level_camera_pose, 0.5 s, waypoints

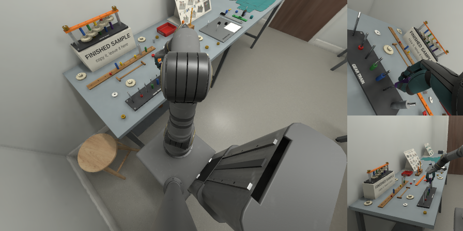R -65 444 509, -2 100 5, -88 -4 47, 5, tips 13 31 104, 20 46 105, 5 50 105. Base. Camera 551, 0 90 44, 100 0 0
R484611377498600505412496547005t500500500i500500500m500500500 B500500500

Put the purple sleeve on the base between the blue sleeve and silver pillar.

R484627377498600505412496547000t499508497i499498499m499494497
